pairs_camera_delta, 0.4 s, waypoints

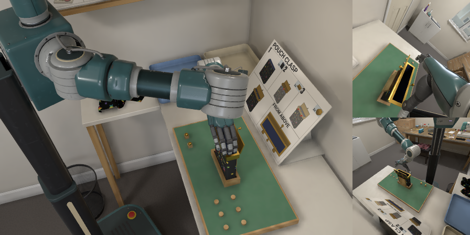R 159 56 1109, 9 69 72, 22 69 -69, 96, tips 15 -36 106, 21 129 108, 4 130 108, -13 130 105, -31 125 84. Base. Camera 1066, -9 -69 -72

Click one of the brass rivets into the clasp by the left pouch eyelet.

position x=-62 y=-25 z=+2 rotation rx=+0.7 ry=+7.0 rz=+7.3 thumb thumb_x=+0 thumb_y=+1 thumb_z=+1 index index_x=+0 index_y=+0 index_z=+0 middle middle_x=+0 middle_y=+0 middle_z=+0 ring ring_x=+0 ring_y=+0 ring_z=+0 little little_x=+0 little_y=+0 little_z=+0 | base forward=+0 left=+0 turn_left=+0.0
